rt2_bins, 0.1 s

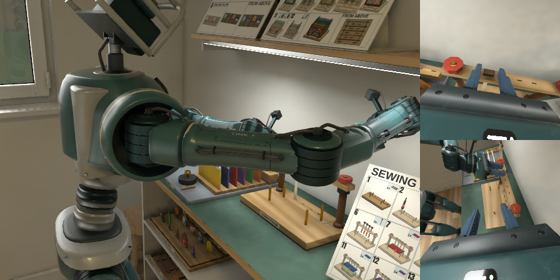R 563 -185 299, -7 79 -60, 99 10 1, 47. L 609 67 193, 89 9 -45, 10 -99 -1, 37. Base. Camera -128 -950 615, 37 88 -30, 92 -38 2

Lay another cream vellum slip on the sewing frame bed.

0 128 128 128 128 128 128 146 127 129 131 128 128 128 170 128 128 128
